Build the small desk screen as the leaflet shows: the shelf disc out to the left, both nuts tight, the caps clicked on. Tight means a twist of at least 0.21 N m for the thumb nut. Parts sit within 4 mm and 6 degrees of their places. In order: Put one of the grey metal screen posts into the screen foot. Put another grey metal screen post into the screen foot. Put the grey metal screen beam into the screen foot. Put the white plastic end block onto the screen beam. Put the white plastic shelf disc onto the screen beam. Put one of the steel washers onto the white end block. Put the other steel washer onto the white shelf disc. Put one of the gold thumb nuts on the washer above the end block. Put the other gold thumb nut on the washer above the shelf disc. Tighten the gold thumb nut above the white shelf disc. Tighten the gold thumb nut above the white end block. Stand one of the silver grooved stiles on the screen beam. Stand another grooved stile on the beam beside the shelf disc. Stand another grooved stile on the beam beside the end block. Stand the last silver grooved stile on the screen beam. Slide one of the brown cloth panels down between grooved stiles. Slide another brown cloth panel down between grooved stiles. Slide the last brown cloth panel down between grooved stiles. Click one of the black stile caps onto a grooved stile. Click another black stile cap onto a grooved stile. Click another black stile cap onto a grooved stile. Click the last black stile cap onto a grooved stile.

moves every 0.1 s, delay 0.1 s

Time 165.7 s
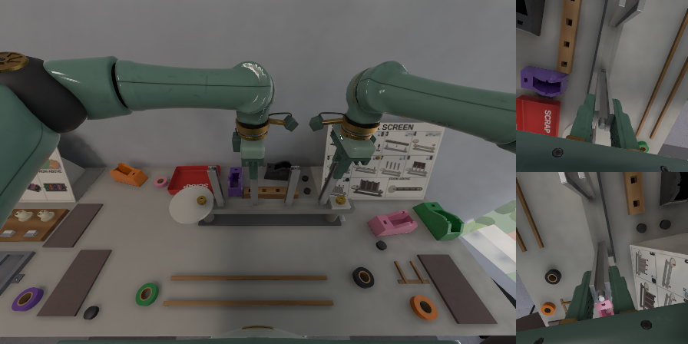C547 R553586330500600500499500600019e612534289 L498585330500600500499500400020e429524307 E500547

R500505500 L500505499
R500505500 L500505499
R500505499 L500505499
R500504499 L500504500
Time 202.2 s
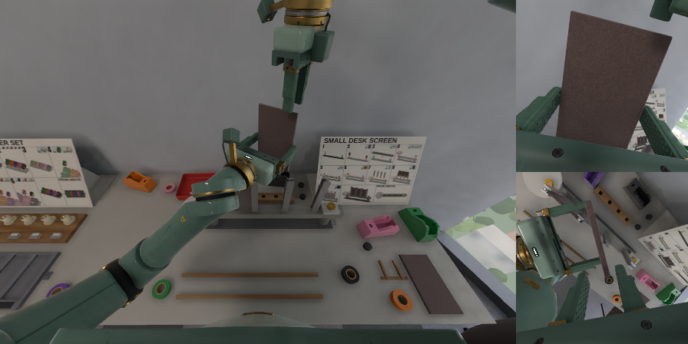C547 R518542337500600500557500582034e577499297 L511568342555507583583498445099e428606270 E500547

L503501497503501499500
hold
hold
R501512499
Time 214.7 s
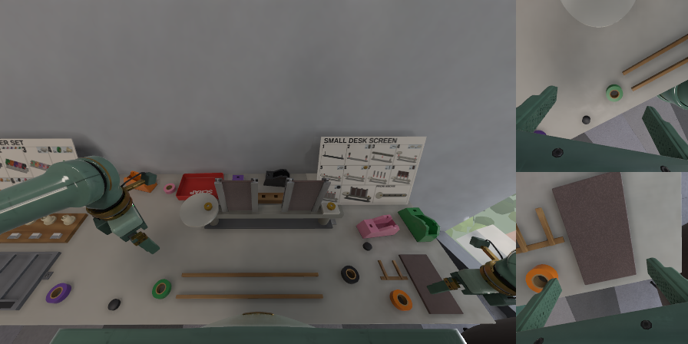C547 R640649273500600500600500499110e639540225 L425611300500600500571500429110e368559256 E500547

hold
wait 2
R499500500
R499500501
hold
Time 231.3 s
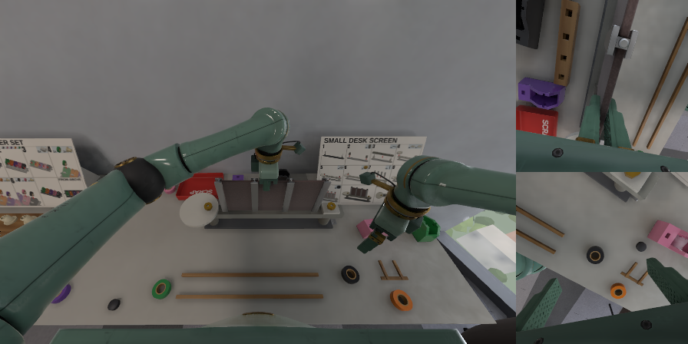C547 R576612300500600500570500571110e634542259 L507607335500600501500501400007e442565306 E500547

hold
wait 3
L500499500
hold
hold
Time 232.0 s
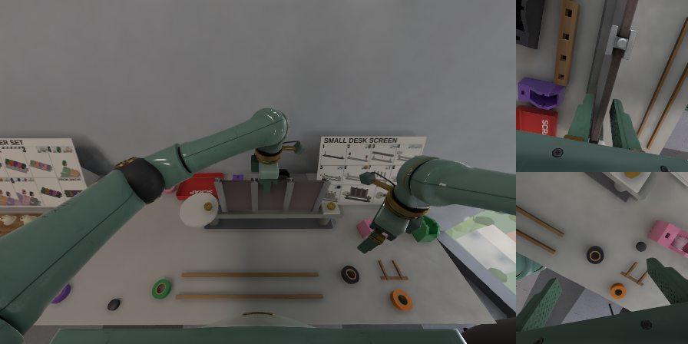C547 R576612300500600500570500571110e634542259 L507607335500600501500501400022e442565306 E500547

hold
L499484499
L498468500
L490458506
L480460509
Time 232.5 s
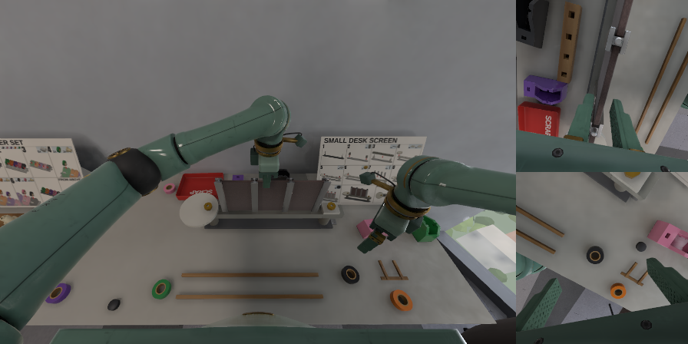C547 R576612300500600500570500571110e634542259 L507601335500600501500501400022e441560307 E500547

L464471504499500500500
L453484494
L447496485e448501491
L447502480e447506486
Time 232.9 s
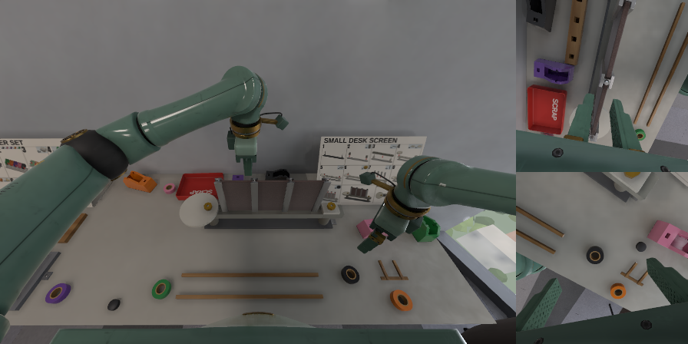C547 R576612300500600500570500571110e634542259 L494589336500600501500501400022e429551308 E500547

L448507477e448508482
L450510475
L451512474
L451513473
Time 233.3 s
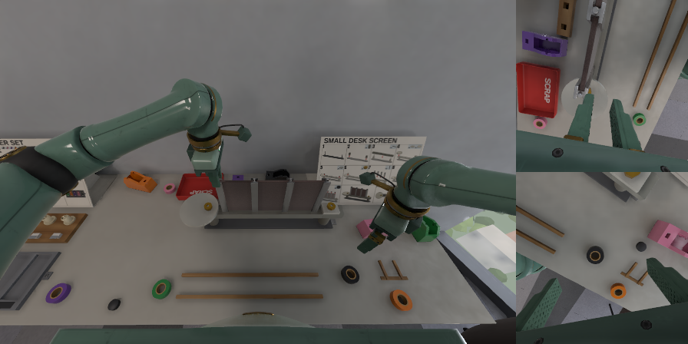C547 R576612300500600500570500571110e634542259 L470591326500600501500501400022e407554301 E500547

L451514473e455510466
L452515472499500500522e457511461
L452516472e459509457
L453516471e462505454
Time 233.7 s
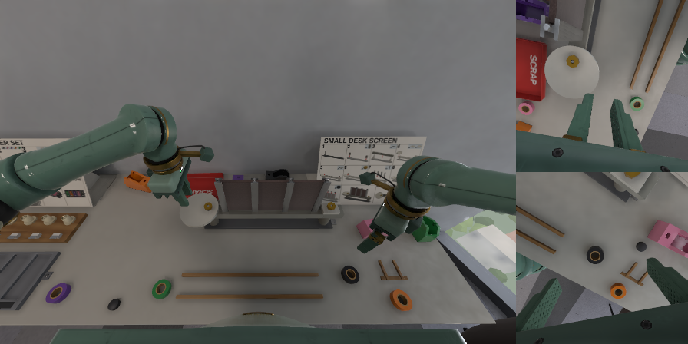C547 R576612300500600500570500571110e634542259 L450597316501600501499501400040e388558288 E500547

L454516471e464502450
L454517471
L454517470
L455517470
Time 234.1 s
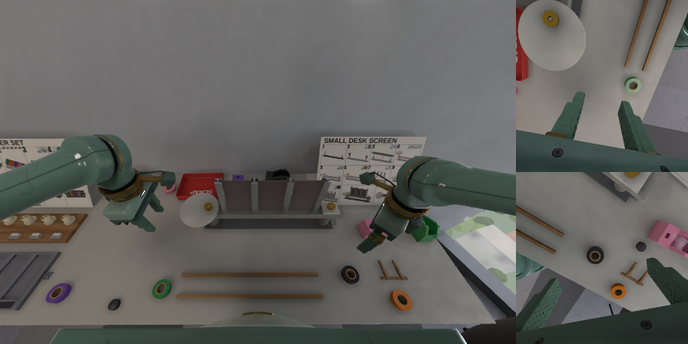C547 R576612300500600500570500571110e634542259 L431604304500600501500501400044e373559267 E500547

L456518469
L456518469
L457518469
L457518469
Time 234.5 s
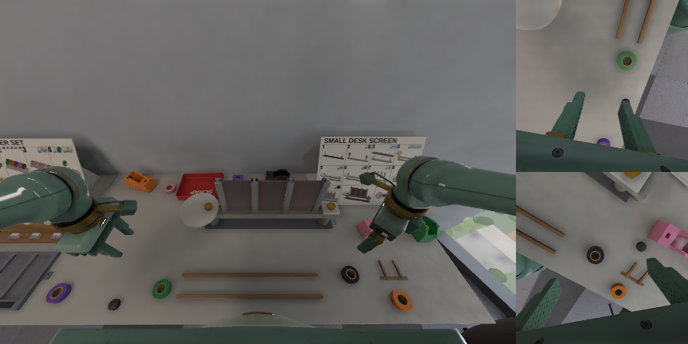C547 R576612300500600500570500571110e634542259 L412612292500600501500501400044e363546244 E500547

L458519468
L459519468
L460519467e506468474
L460519466
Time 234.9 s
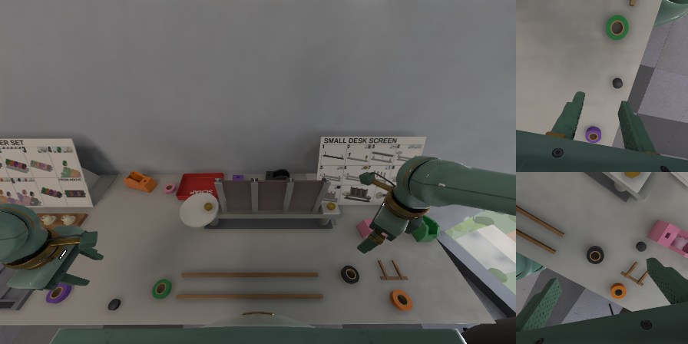C547 R576612300500600500570500571110e634542259 L397619280500600500499500400044e362526229 E500547

L461520465
L462521464499500500500
L465521464
L468521464
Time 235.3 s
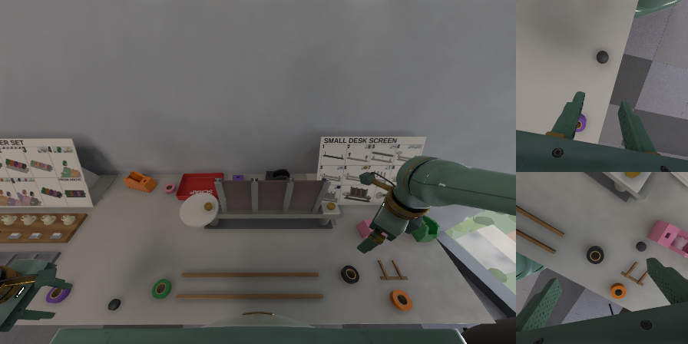C547 R576612300500600500570500571110e634542259 L379629264500600500500500400044e365518222 E500547

L475518468
L483513474
L492507485
hold
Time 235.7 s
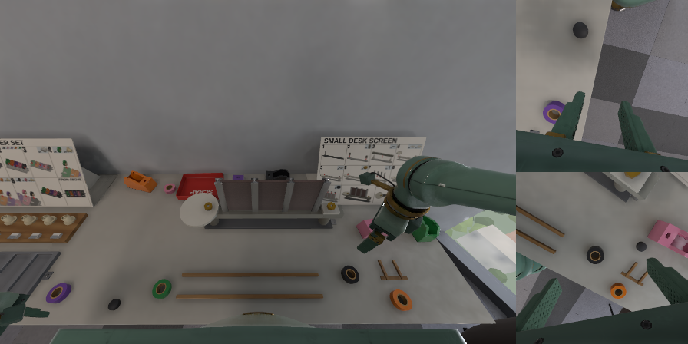C547 R576612300500600500570500571110e634542259 L370636252500600500500500400044e366516221 E500547

hold
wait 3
L501500501
hold
L500500500
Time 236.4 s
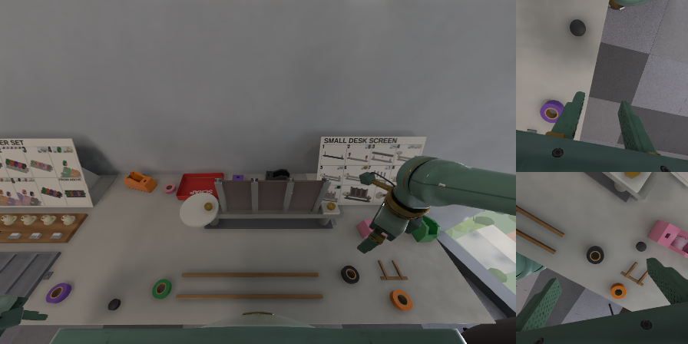C547 R576612300500600500570500571110e634542259 L369636252500600500500500400044e366516221 E500547

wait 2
L500500500
R500505500e500507500 L500505500e500501508
R500514500e501520500 L500513500e501504521
R500522500499500500500e501531500 L501521500e502510529
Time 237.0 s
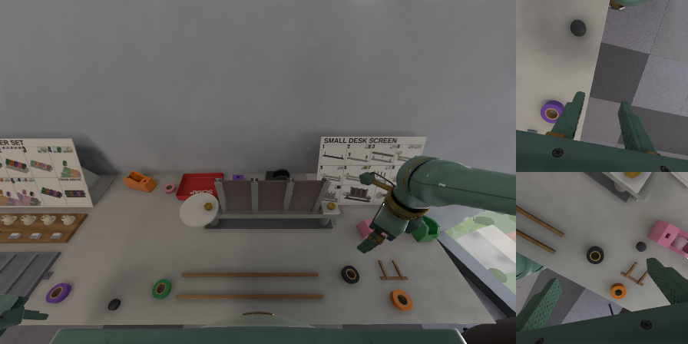C547 R576612300500600500570500571110e634542259 L369637252500600500500500400044e365516222 E500547

R500526500e501535500 L501525500e501515531
R501527500e501533499 L500526500500499500500e500519527
R500524500e501529499 L500523499e501518522
R500521500e501527500 L500521499e502517520
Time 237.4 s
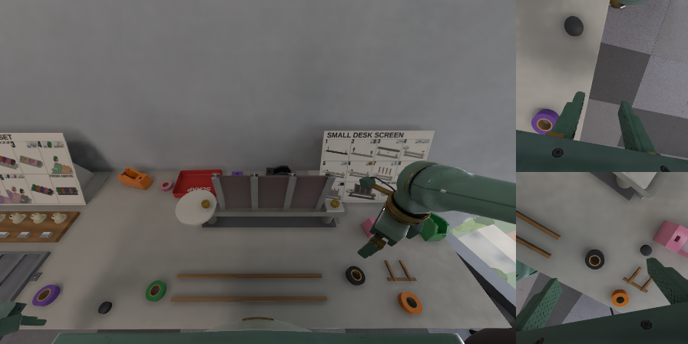C547 R576614297500600499571501571110e634546256 L369638249500600500500500400044e366513231 E500547

R500517500e502526499 L500518500e503514520
R500512499e502523498 L500513501e505510520
R500504499501500500500e501514498 Le504503514
L500500499
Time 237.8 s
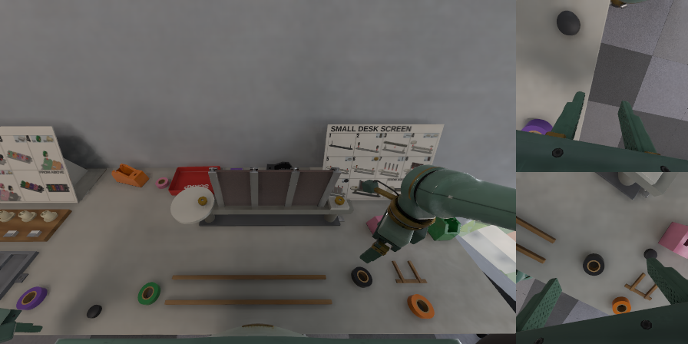C547 R576613295500600499570501571110e635550254 L370638247500600500500500400044e367511237 E500547

hold
hold
hold
B501498500
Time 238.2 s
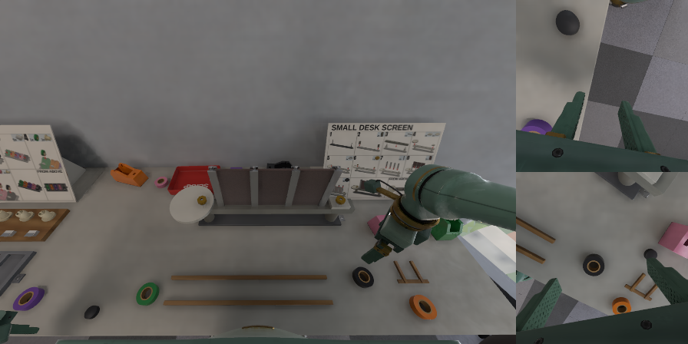C547 R576612294500600500570500571110e635549253 L370636246500600500500500400044e368509238 E500547

B506491500
B514481501
L502499501500500500500 B521471501
B525464501
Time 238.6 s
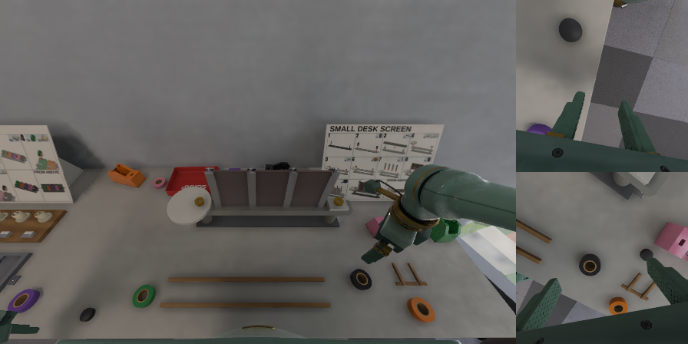C547 R576611294500600501570499571110e636549253 L370637247500600500500500400044e368510238 E500547

B526463502
B523467502
B518476501
B510487500
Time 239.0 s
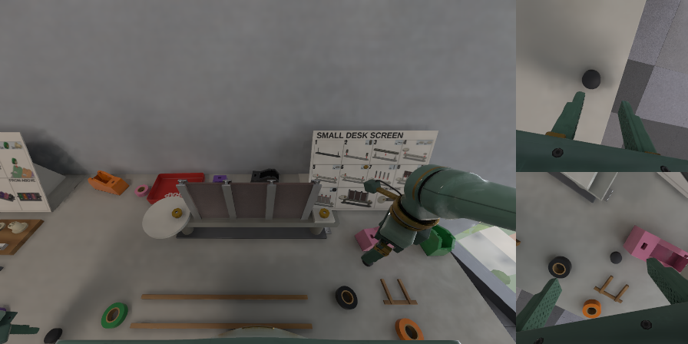C547 R576612294500600500570500571110e634549252 L369636246500600500500500400044e367509237 E500547

hold
hold
hold
hold
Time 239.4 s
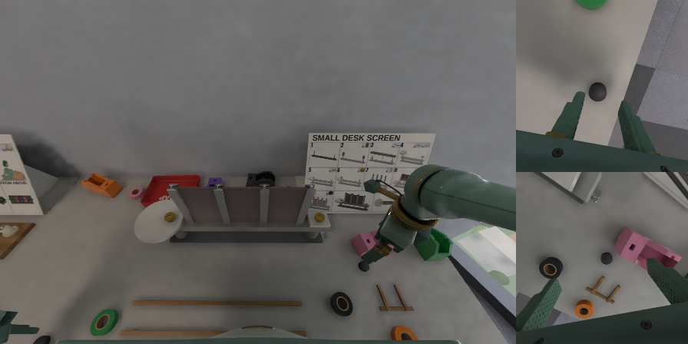C547 R576612294500600500570500571110e635549253 L370636246500600500500500400044e368510238 E500547

hold
hold
R499486509500496500470 L499499501
R500473520500493500500 L499499503500501500500
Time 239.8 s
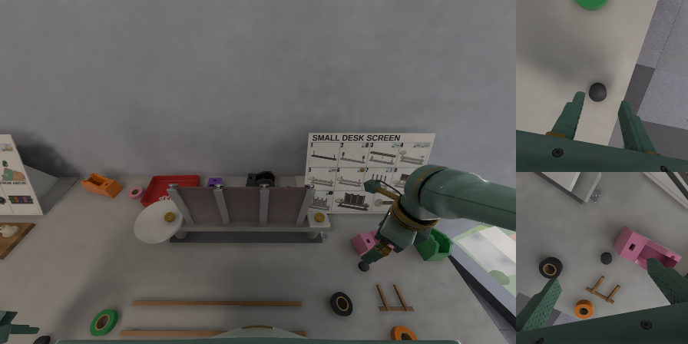C547 R576612294500600500570500571110e635549253 L369636246500600500500500400044e367510237 E500547

R499463529500490500500 L499499503
R498459534500488500500
R496458538500488500500
R493460541500488500500
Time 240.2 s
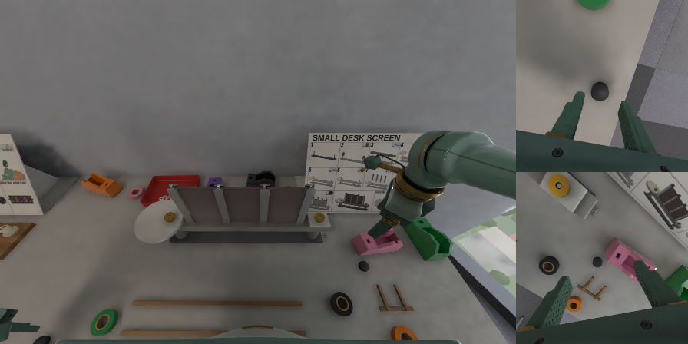C547 R575598305500600500560500580080e633546260 L369636247500600500500500400044e368509239 E500547

R488465544500487500500
R483472545500487499500
R474484544501488499500
R466496541501488500500
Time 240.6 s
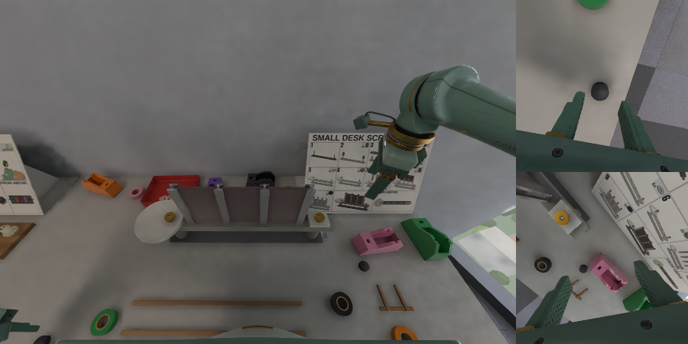C547 R572585320499600500547501588080e624543275 L369636247500600500500500400044e368509239 E500547

R460512532501487500500
R458526522501487500500
R459536512501488500500
R461542506501488500500
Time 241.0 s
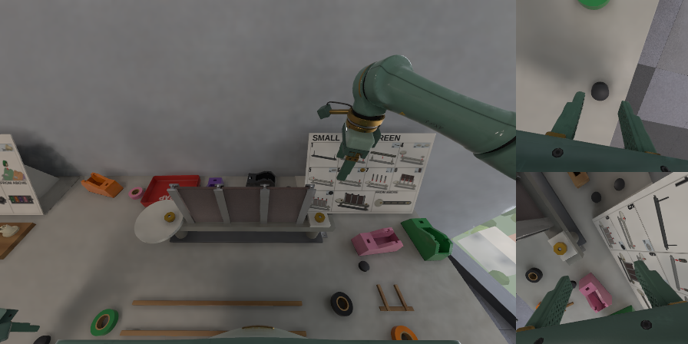C547 R558585335500600499530501595080e610546291 L369636247500600500500500400044e368509239 E500547

R465547502501488500500
R469550501501488501500e475540504
R474552501501488501500e477542499
R478554501501489500500
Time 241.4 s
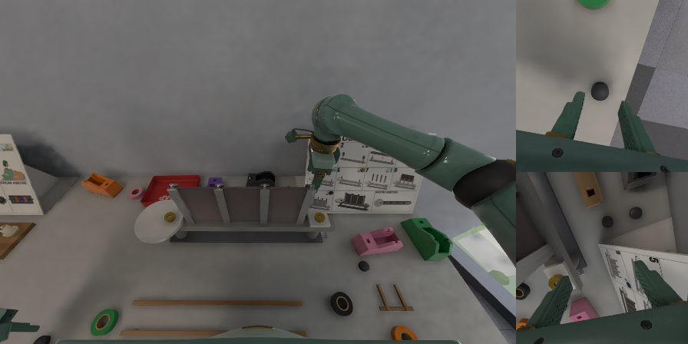C547 R542602338501600499513501599080e598559296 L369636247500600500500500400044e368509239 E500547

R483556503501493500500
R488555505
R493546505
R497534504
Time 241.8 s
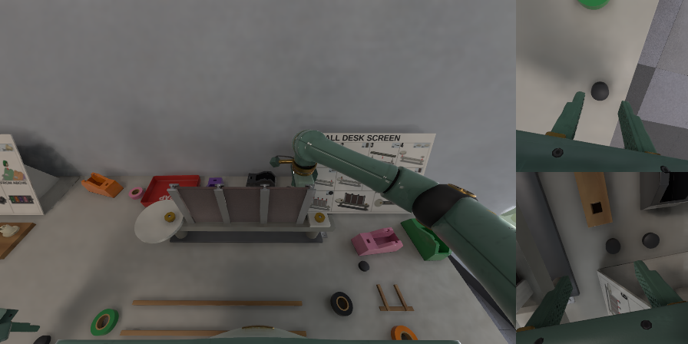C547 R533627340501600499500501600080e589574294 L369636247500600500500500400044e368509239 E500547

R499519502
R500508501
hold
hold
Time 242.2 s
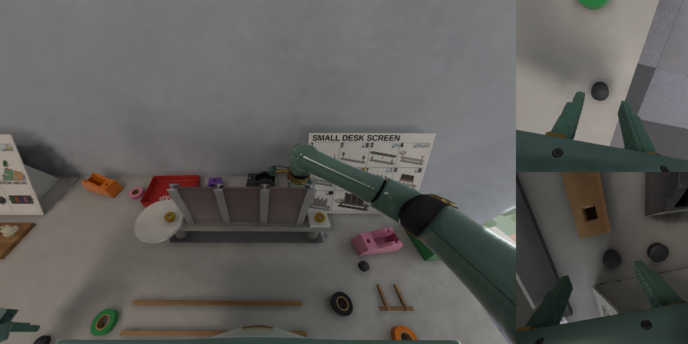C547 R532636341500600500500500600080e586578293 L369636247500600500500500400044e368509239 E500547

R500513499 L498512501
R499525498 L496525502
R498528498 L497529502
R499522500 L499523500
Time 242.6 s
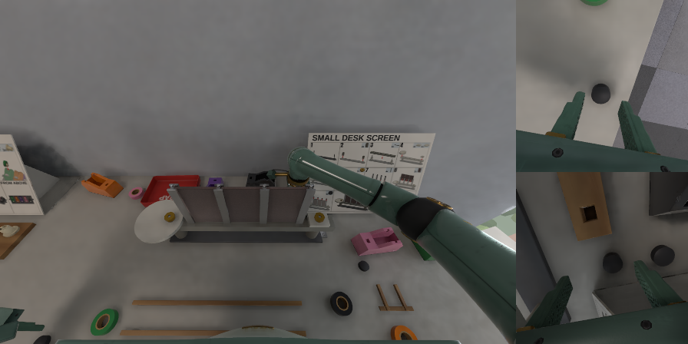C547 R532642341500600500500500600080e584581292 L368641248500600500500500400044e366514238 E500547

R500513499 L500512500
R501505499
L500500500
hold
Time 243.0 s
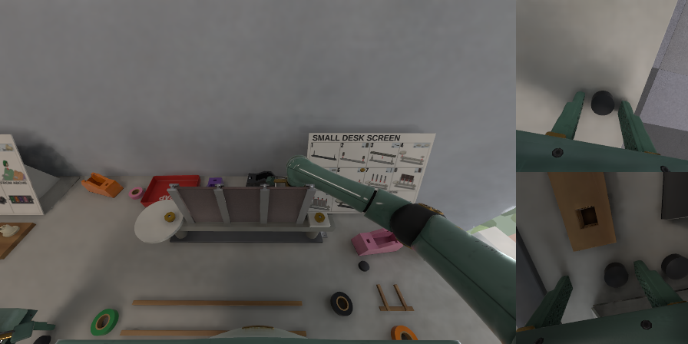C547 R532648341500600500500500600080e583584291 L368647248500600500500500400044e364521237 E500547

hold
hold
R500499500500500500460 L500499500500500500460
R500499500500500500460 L500499500500500500460
R500499500500500500460 L500499500500500500460
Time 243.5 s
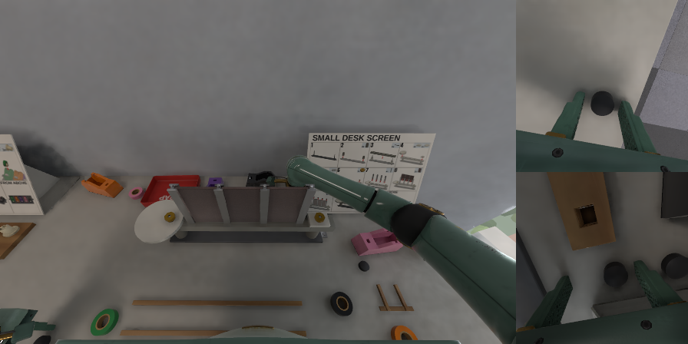C547 R532648341500600500500500600078e583584290 L368647248500600500500500400043e364521237 E500547

R500500500501500500460 L500500499500500500490
R500500500501500500461 L500500499500500500490
R500500499 L500500500500500500490
hold
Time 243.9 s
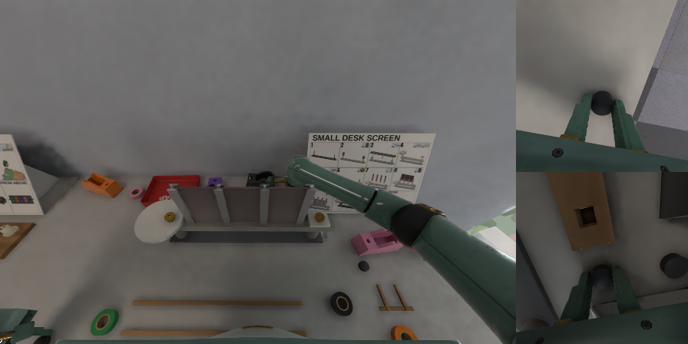C547 R532648341500600501500499600026e583584290 L368647248500600500500500400027e364521237 E500547

hold
hold
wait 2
R499487506 L502487506
R497472512 L504475514
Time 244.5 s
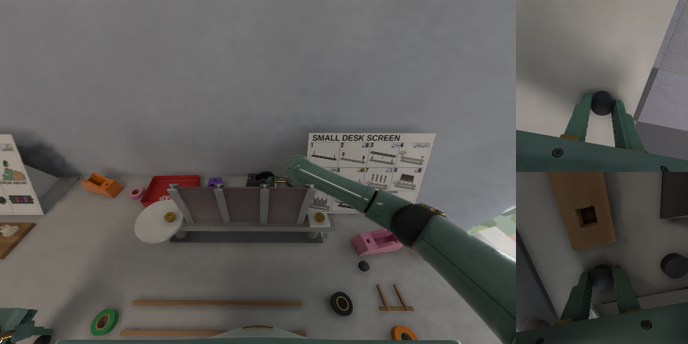C547 R532647341500600501500499600026e583584290 L368647248500600500500500400027e364521237 E500547

R492458518 L511468526
R487453517 L518469534
R482449511 L523468537
R480448502 L527468536e523470530
